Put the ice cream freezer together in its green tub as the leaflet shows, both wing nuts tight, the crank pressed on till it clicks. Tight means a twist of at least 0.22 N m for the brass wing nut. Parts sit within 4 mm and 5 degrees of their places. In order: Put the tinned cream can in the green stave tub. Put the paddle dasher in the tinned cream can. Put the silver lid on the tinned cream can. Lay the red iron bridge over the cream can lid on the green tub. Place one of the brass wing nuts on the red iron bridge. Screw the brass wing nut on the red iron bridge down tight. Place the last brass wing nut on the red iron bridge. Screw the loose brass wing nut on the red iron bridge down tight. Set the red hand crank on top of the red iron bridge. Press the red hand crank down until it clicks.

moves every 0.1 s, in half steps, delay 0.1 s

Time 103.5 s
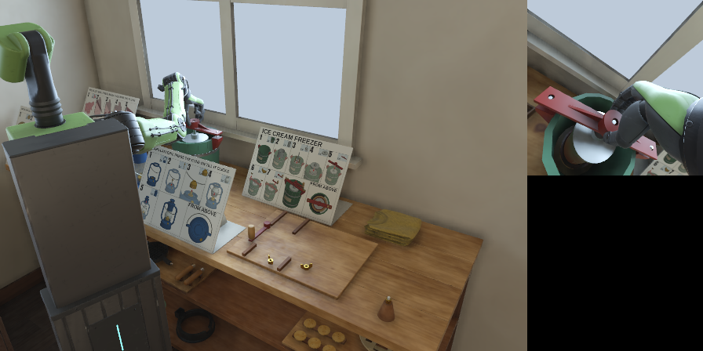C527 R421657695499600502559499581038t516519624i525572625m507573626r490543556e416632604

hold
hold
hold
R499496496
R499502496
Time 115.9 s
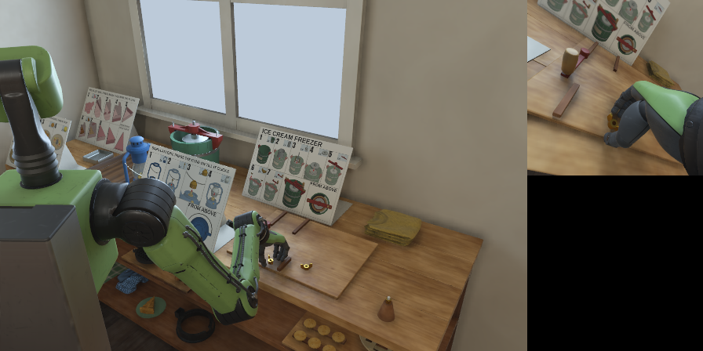C527 R501720536500600501571499571038t515521624i521574625m504573625r487573622e479679444

Rt500504500i500495500m500495500r500494500
Rt500499500i500495500m500495500r500494500
Ri500494500m500495500r500494500
R500502500i500494500m500495500r500494500
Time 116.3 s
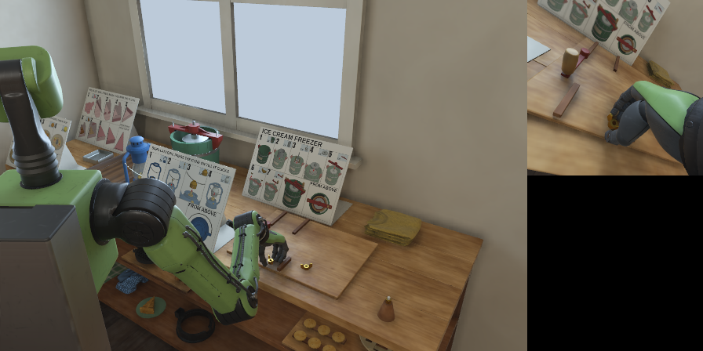C527 R501720536500600501571499571030t515523624i521569626m504566625r487566622e479679444

Ri500494500m500495500r500494500
Ri500493500m500495500r500494500
Ri500493499m500495500r500494500
Ri500492499m500495500r500494500
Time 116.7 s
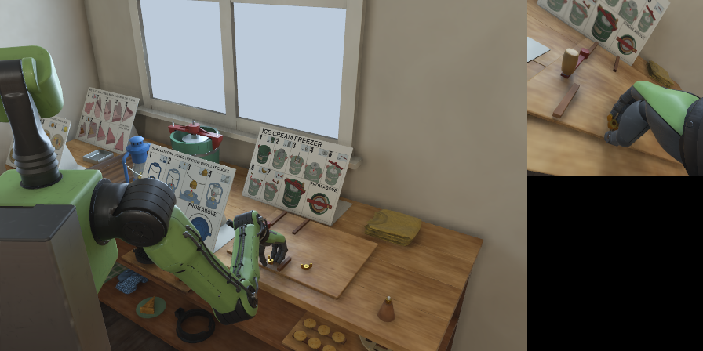C527 R501720536500600501571499571025t515522624i521564626m504560625r487559622e479679444

Ri500493499m500495500r500494500
Ri500495500m500495500r500495500
Ri500495500m500495500
Ri500495500m500495500
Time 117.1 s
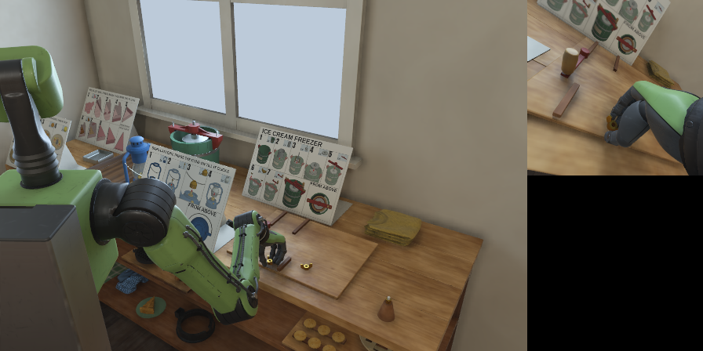C527 R501720536500600500571500571019t515522624i521556625m504554626r487552622e479679444

Ri500494500
Rt501511499i500496499m500498499
Rt501518497i499493497m500497498
Rt502523495i499490495m500495497
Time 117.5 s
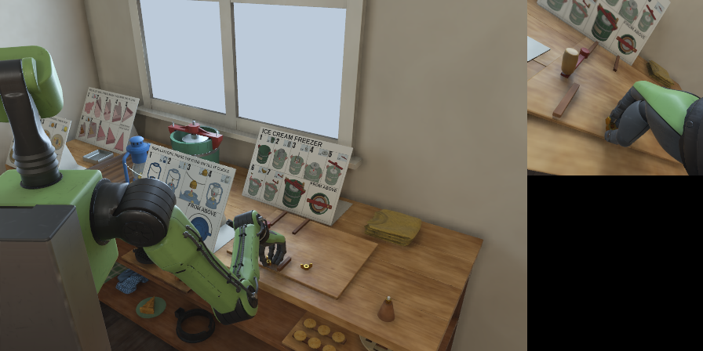C527 R501720536500600500571500571011t515524624i521551626m504550625r487551622e479679444

Ri499492496r500496500
Rt503521495i499491496m501493498
hold
Rt503521494
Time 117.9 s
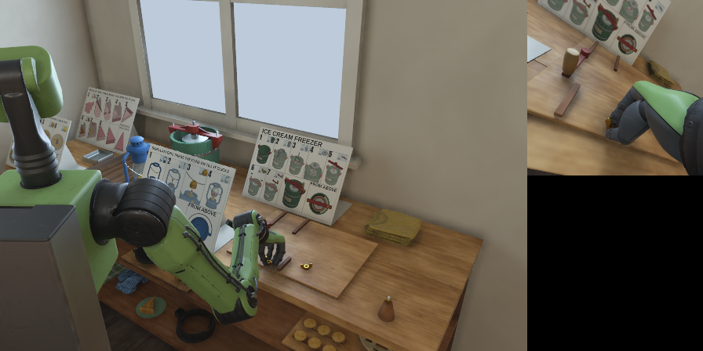C527 R500720536500600500571500571008t514526625i520549625m504549625r487548622e479679444

hold
hold
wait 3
R502456500500508500500t504521494i500493497m500493496
R503410505500516500500
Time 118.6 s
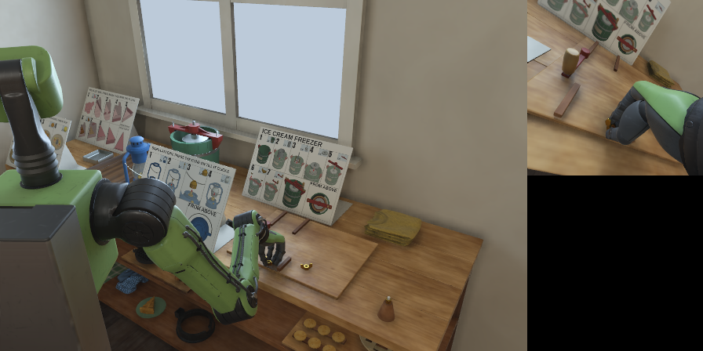C527 R500720536500600500571500570008t514526625i520549625m504549626r487547622e479679444

R508392530
R514400554500506498500
R520410571500500500500t504518495i499495497m501495497
R521416578500498500500t503516496i499496498
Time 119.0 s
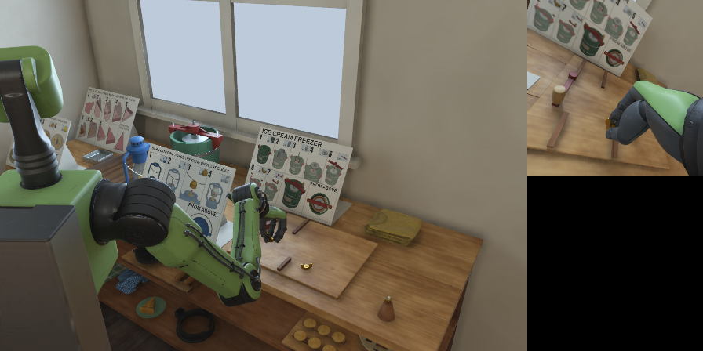C527 R502699544500600500576499565007t514527625i521549625m504549625r487547622e481674454

R520420580500494500500
R520420580500490500500i500496498
R520420580500488500500t503517496i500495498
R519418577500486500500t503519495
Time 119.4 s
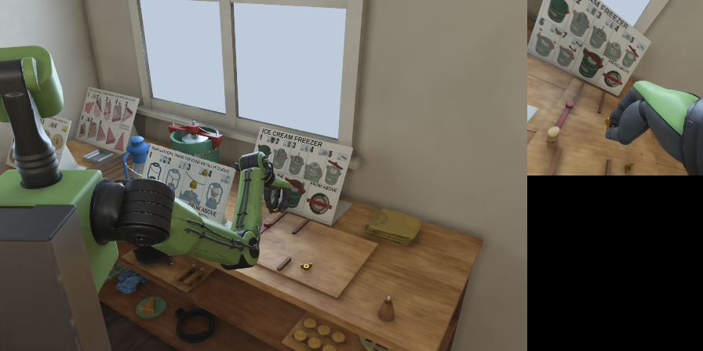C527 R506682561500600500572500569007t514526625i521549625m504549625r487547622e480664473

R515416575500484500500t504520494i499494497m500494497
R514412572500484500500t504521494i499493497
R510410569500482500500m501493497
R507406567502480498500
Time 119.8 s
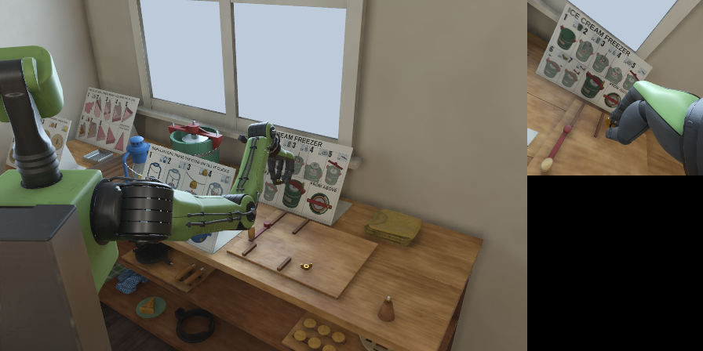C527 R509664576499600499564502577007t515527625i521549625m503549625r487547622e478646490

R504404560502478498500
R502408551504480499500
R499440533504488499500
R500478512
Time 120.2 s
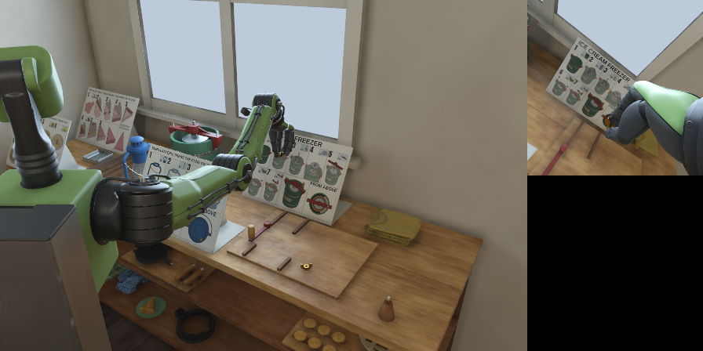C527 R510645588500600500552500585007t515527625i521549625m504549626r487547622e476623501

Rt503518495i499495498
Rt503516496i499497498m500494496
hold
hold
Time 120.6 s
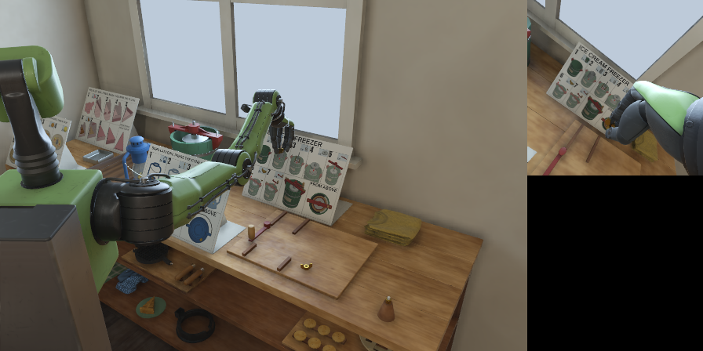C527 R510644589500600501552499586007t515527625i521550625m504549625r487547622e476619502

Rm501495497 B500500502
B500500508
B500500518
B500500528
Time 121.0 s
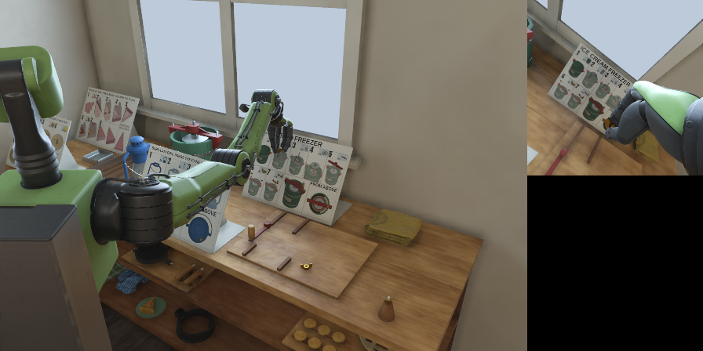C527 R508644590500600501550499586008t515527625i521550625m504549625r487547622e475620502

R494498501 B500500537
R494498501500498500500 B500500545
B500500553
B500500560
